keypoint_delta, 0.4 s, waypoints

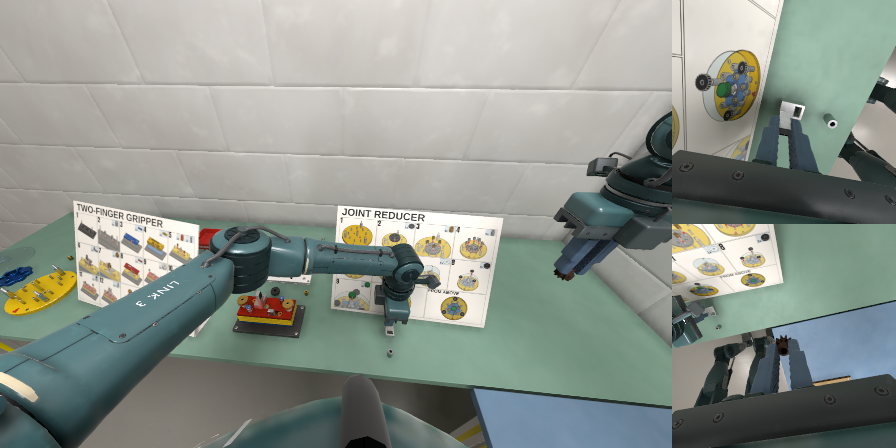R 380 274 243, 1 100 -1, 100 -1 -9, 13. L 135 546 305, 0 100 0, -9 0 -100, 13. Base. Head 5 38. Camera 601, 0 62 79, 100 0 0

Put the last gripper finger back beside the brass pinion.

R500500500513500499487500501 L486382501501500513499499488 B500500500
